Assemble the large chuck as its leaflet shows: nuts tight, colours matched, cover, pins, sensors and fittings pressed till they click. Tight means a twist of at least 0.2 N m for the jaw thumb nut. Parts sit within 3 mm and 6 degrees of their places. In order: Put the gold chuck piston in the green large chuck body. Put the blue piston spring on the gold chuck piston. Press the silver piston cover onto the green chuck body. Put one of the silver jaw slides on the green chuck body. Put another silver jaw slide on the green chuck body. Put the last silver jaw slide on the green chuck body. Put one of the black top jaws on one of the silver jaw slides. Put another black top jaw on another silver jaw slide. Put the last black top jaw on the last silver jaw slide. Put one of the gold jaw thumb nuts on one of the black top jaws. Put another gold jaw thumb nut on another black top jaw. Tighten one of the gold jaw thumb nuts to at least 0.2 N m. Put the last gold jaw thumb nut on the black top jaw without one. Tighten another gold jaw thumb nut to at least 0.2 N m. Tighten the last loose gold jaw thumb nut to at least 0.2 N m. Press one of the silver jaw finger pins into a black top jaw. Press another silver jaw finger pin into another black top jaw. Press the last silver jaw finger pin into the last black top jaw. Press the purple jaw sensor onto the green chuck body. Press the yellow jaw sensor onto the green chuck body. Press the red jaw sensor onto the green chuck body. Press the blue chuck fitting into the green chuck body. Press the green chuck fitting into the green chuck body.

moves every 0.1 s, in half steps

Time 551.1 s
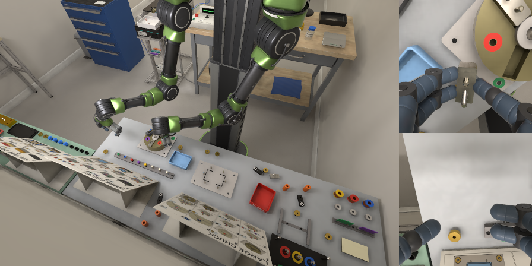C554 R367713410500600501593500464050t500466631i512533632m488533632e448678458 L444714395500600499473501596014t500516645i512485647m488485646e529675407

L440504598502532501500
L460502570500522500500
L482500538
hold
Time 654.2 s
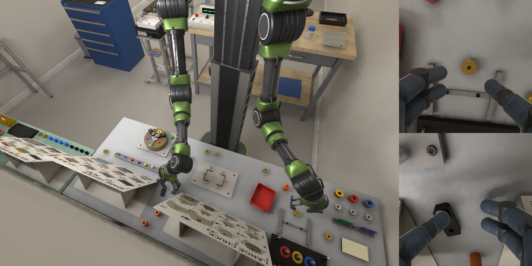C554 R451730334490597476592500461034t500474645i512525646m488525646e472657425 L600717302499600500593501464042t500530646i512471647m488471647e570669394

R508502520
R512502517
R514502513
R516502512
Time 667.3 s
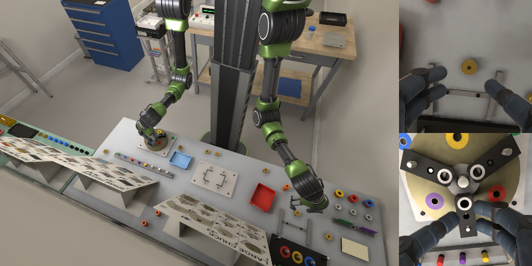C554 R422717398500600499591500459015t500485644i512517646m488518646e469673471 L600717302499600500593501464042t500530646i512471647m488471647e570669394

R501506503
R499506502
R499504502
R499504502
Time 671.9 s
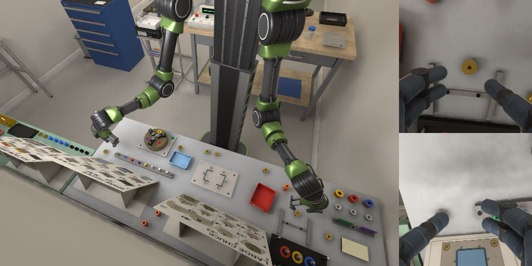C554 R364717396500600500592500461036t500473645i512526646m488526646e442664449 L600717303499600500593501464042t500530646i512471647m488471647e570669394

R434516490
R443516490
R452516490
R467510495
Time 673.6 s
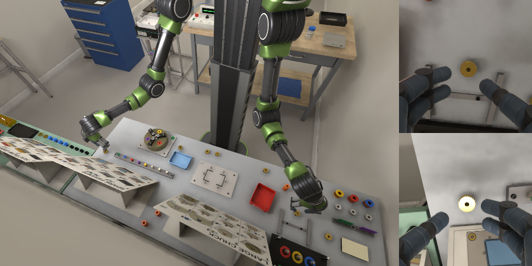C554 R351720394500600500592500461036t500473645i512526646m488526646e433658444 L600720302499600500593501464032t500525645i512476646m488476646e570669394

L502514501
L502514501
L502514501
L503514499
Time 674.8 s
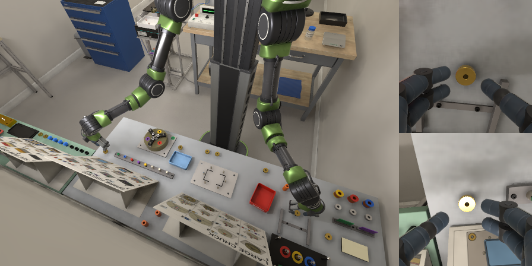C554 R351720394500600500592500461036t500473645i512526646m488526646e433658444 L601727301499600500593501464034t500526645i512475646m488476647e570669393

L500514500
L500514500
L500514500
L502512501
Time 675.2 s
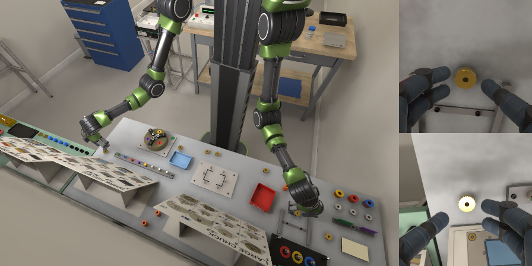C554 R351720394500600500592500461036t500473645i512526646m488526646e433658444 L601730301499600500593501464034t500526645i512475646m488476647e570669392

L501512503
L501512503
L501510503
L501508503
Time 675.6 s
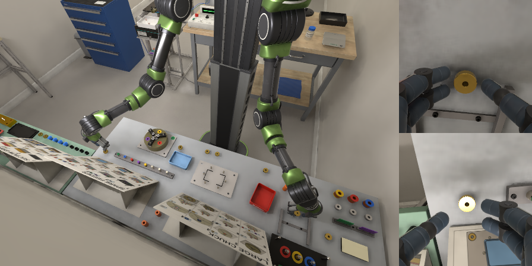C554 R351720394500600500592500461036t500473645i512526646m488526646e433658444 L601732301499600500593501464034t500526645i512475646m488476647e570669392

hold
L499502502
L499502502
L499504502
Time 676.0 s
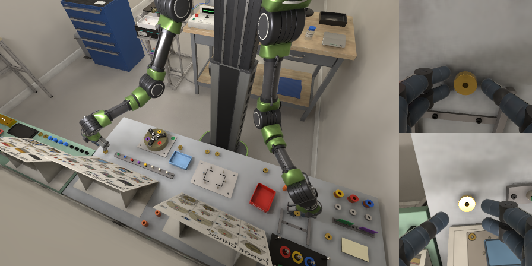C554 R351720394500600500592500461036t500473645i512526646m488526646e433658444 L601733301499600500593501464034t500526645i512475646m488476647e570669392

hold
hold
L501498503
Lm500499500
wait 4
L502500501t500496500i500503500m500504500
Lt500497499i500502499m500503499
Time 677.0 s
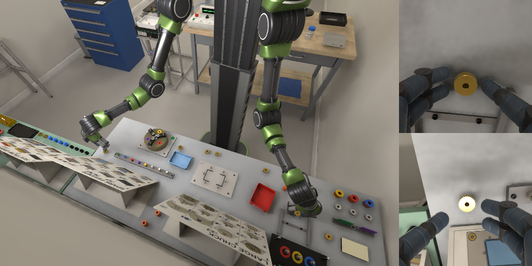C554 R351720394500600500592500461036t500473645i512526646m488526646e433658444 L601733301499600500593501464033t500526645i512475646m488475647e570669392

Lt500497500i500503500m500503500
Lt500496500i500504500m500505500
hold
Lt500496500i500504500m500505500
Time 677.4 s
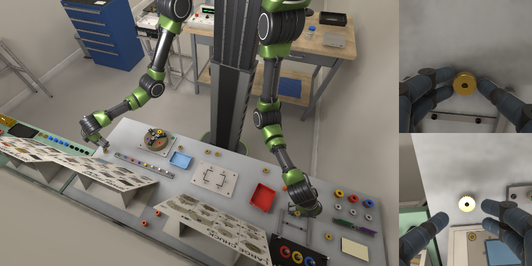C554 R351720394500600500592500461036t500473645i512526646m488526646e433658444 L601733301500600500593500464024t500521645i512480646m488480647e570669392

Lt500496500i500504500m500505500
Lt500496500i500504500m500505500
Lt500501500i500504500m500501500
Lt500498499i500501500m500502499
L502500501t500494498i500503499m500505498
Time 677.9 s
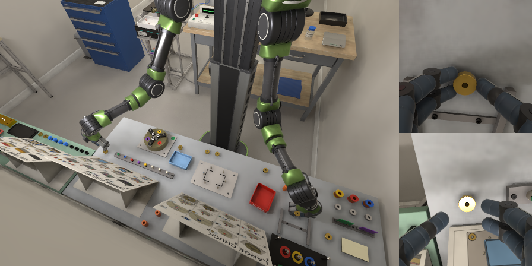C554 R351720394500600500592500461036t500473645i512526646m488526646e433658444 L601733301499600500593501464019t500520645i512483647m488483647e570669392

Lt500489496i500505498m500507497
L502496501t500489496i500507497m500508497
L502490501
L499486502
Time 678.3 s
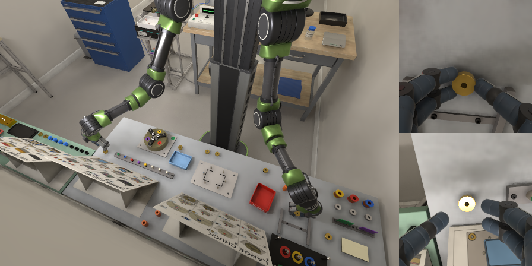C554 R351720394500600500592500461036t500473645i512526646m488526646e433658444 L601733301499600500593501464017t500517644i512483646m488484646e571669392

L499484502m500508497
L499478502
L502468501
L501460503
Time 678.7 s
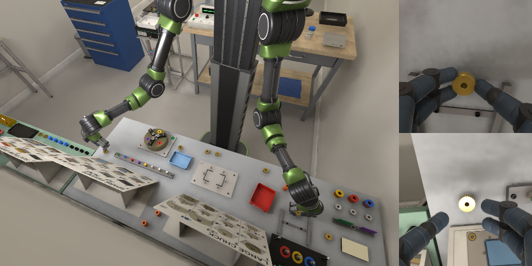C554 R351720394500600500592500461036t500473645i512526646m488526646e433658444 L601729301499600500593501464016t500517644i512483646m488484646e570669392

L501454503
L501454503
L499454502
L476458504500506500500
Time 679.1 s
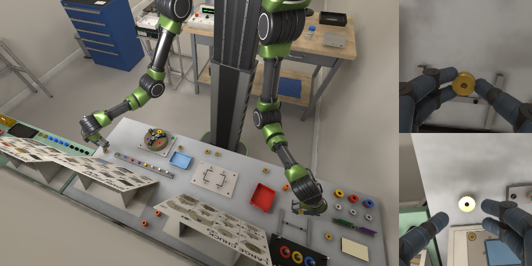C554 R351720394500600500592500461036t500473645i512526646m488526646e433658444 L601722301500600500593500464016t500517644i512483646m488484646e570669392

L435468507500514500500
L396478513500524500500
L374482518500528500500
L370482522500530500500
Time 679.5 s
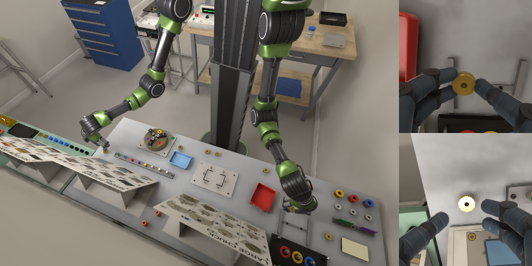C554 R351720394500600500592500461036t500473645i512526646m488526646e433658444 L588718302500600500589500454016t500517644i512483646m488484646e567670396

L372482527500530500500
L374482531499530502500
L379484535501530503500
L382484539501530503500
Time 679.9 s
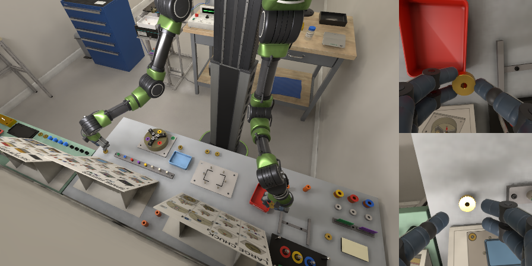C554 R351720394500600500592500461036t500473645i512526646m488526646e433658444 L566715306500600500580500439016t500517644i512483646m488484646e563671402

L387486541502530501500
L385484545500530500500
L382484552499532502500
L378484555499534502500
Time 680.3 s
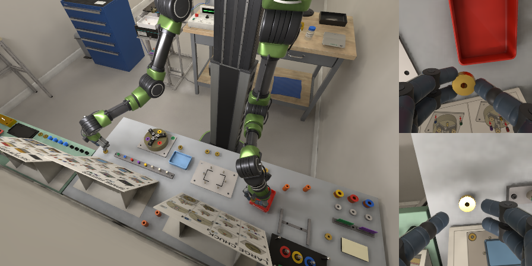C554 R351720394500600500592500461036t500473645i512526646m488526646e433658444 L547712313501600500568499426016t500517644i512483646m488484646e561672408

L379486559501534503500
L382488561502534501500
L386488563502536501500
L389488565501536503500
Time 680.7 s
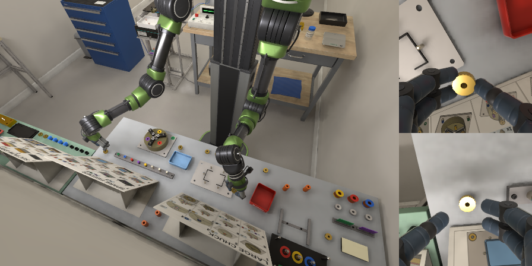C554 R351720394500600500592500461036t500473645i512526646m488526646e433658444 L527710323501600500552500414016t500517644i512483646m488484646e560672411

L392488568501536503500t500491497i500508497
L394488569501534503500
L395490572500534500500
L395492572500534500500
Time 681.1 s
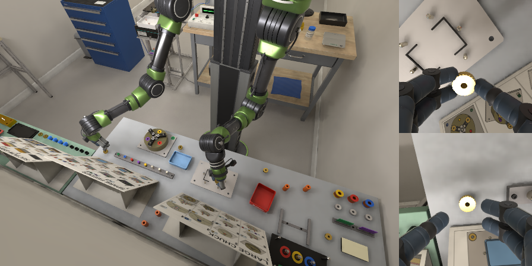C554 R351720394500600500592500461036t500473645i512526646m488526646e433658444 L509709334500600500534500406016t500517644i512483646m488484646e559673413

L396492574502536501500
L398494575501536503500
L399494578501536503500
L399496581501534503500
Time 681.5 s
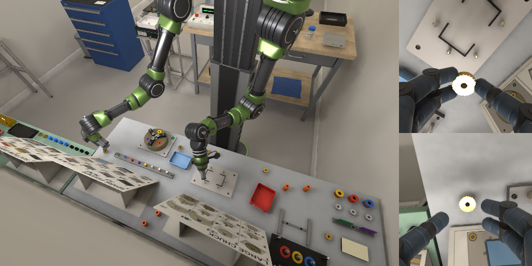C554 R351721394500600500592500461036t500473645i512526646m488526646e433658444 L491708346500600500514500401016t500517644i512483646m488484646e557672414

L398496584502534501500
L400496585502534501500
L404498585502534501500
L410498586501532503500
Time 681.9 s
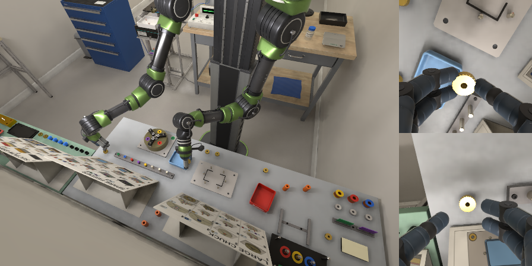C554 R351721394500600500592500461036t500473645i512526646m488526646e433658444 L474707360501600500494500400016t500517644i512483646m488484646e551672413

L414500587501530503500
L417498591499530502500
L417500595500530500500
L419500601502530501500
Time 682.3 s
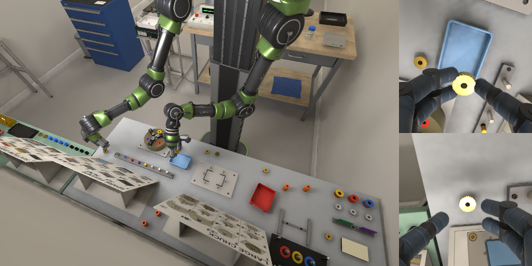C554 R351721394500600500592500461036t500473645i512526646m488526646e433658444 L459708375500600499476499403016t500517644i512483646m488485646e545670415

L421500604502530501500
L427500607502528501500
L434502606502528501500
L441502605501526503500
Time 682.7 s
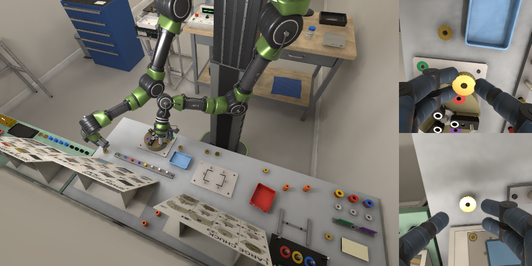C554 R351721394500600500592500461036t500473645i512526646m488526646e433658444 L446708392501600500461500408016t500517644i512483646m488485646e537669417

L447502606501526503500
L459504587500520500500
L476506555500512500500
L491510524
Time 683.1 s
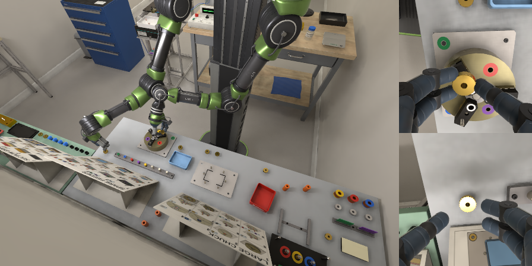C554 R351721394500600500592500461036t500473645i512526646m488526646e433658444 L438709407500600499450500414016t500517644i512483646m488485646e532667421

L501512507502502501500
L502510501
hold
hold
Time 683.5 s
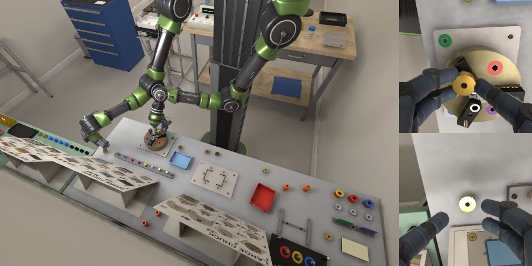C554 R351721394500600500592500461036t500473645i512526646m488526646e433658444 L438711408500600500449500414016t500517644i512483646m488485646e532667421

hold
hold
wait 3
L507500499
hold
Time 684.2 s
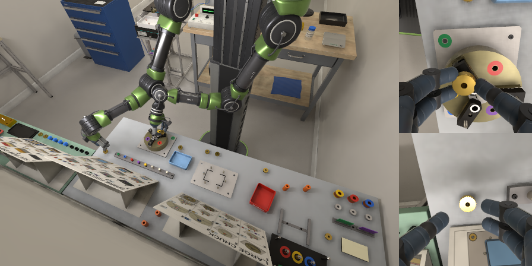C554 R351721394500600500592500461036t500473645i512526646m488526646e433658444 L438711408500600500449500414016t500517644i512483646m488485646e532667421

hold
L504498500
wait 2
L504500502
L504502502
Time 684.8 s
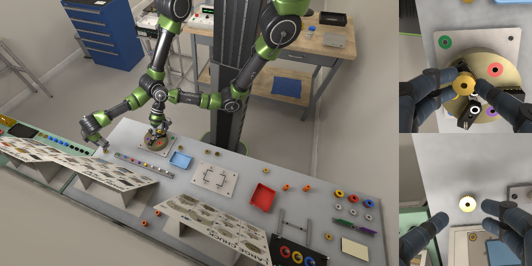C554 R351721394500600500592500461036t500473645i512526646m488526646e433658444 L438711407500600500449500414016t500517644i512483646m488485646e533667421

L505502503
L505502503
hold
hold
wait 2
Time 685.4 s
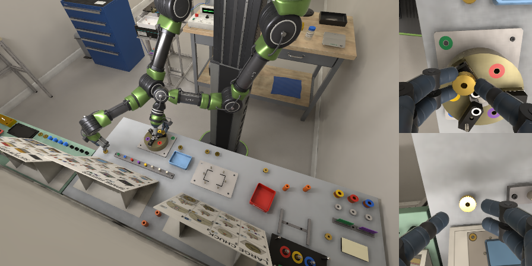C554 R351721394500600500592500461036t500473645i512526646m488526646e433658444 L439712408500600500449500414016t500517644i512483646m488485646e533667421

L504500502
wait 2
L502500501
L502502501
hold
L504502502
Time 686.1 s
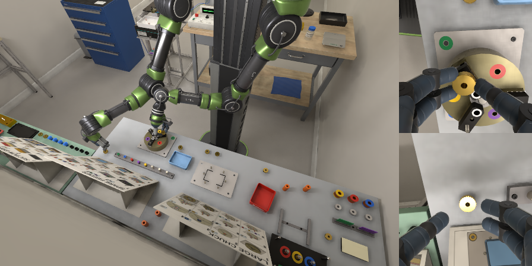C554 R351721394500600500592500461036t500473645i512526646m488526646e433658444 L439712408500600500449500414016t500517644i512483646m488485646e534667421

L504502502
Lt500492498i500509497m500507498
L503502499
L503502499
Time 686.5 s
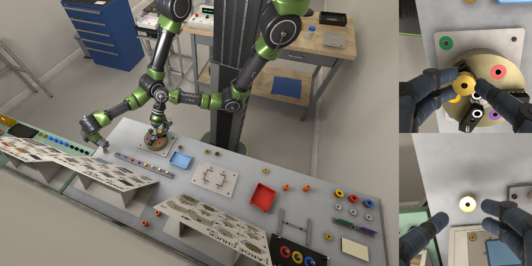C554 R351721394500600500592500461036t500473645i512526646m488526646e433658444 L439713408500600500449500414016t500518645i512484646m488485646e534667421

L503504499
hold
hold
L504502500
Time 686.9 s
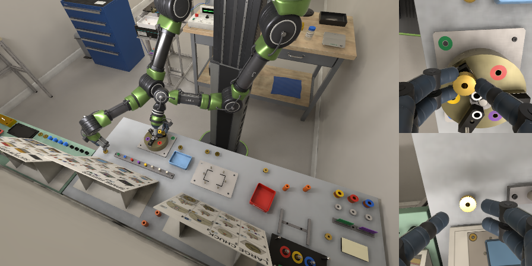C554 R351721394500600500592500461036t500473645i512526646m488526646e433658444 L439714408500600500449500414016t500518645i512484646m488485646e534667421

hold
L504502502
L504502502
hold
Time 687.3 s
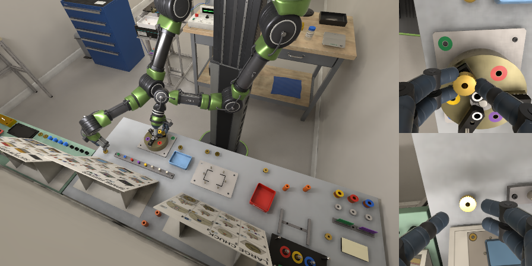C554 R351721394500600500592500461036t500473645i512526646m488526646e433658444 L439714408500600500449500414016t500518645i512484646m488485646e534667421

L502498501
L503498499
hold
hold
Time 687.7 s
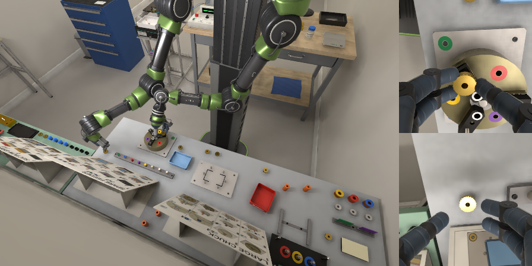C554 R351721394500600500592500461036t500473645i512526646m488526646e433658444 L439714408500600500449500414016t500518645i512484646m488485646e534667421

hold
hold
hold
hold
L504500500
hold
L504502500
hold
hold
hold
Lt500490497i500505499
hold
Lt500491497
hold
Lt500492497m500506498
Li500505498
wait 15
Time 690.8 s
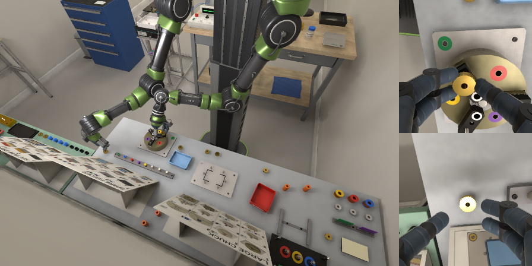C554 R351721394500600500592500461036t500473645i512526646m488526646e433658444 L439714408500600500449500414016t500518645i512484646m488485646e534667421

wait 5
L504500502500504500500t500491497i500506498m500507498
L504500502500516500500t500490496
L504500502500530500500i500507498m500508497
L504500500500540500500
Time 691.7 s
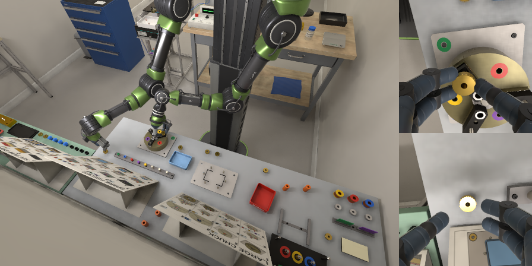C554 R351721394500600500592500461036t500473645i512526646m488526646e433658444 L439714408500600500441501420016t500517645i512483646m488485646e535668421

L504500500499544502500t500491497
L504500500499544502500
L504502500499544502500
L502502501500544500500
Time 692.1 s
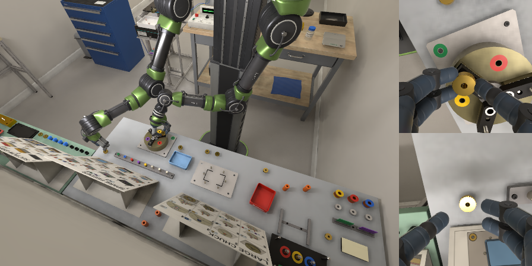C554 R351721394500600500592500461036t500473645i512526646m488526646e433658444 L439714408500600500423500437016t500517645i512483646m488485646e538669420

L502500501500544500500
L503500499500544500500
L504500500500544500500
L504500500500544500500
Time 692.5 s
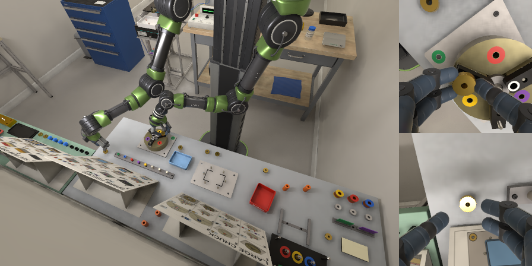C554 R351721394500600500592500461036t500473645i512526646m488526646e433658444 L439714408501600500409500458016t500517645i512484646m488485646e540669419

L504500502500540500500
L503502499499528502500
hold
L503500499
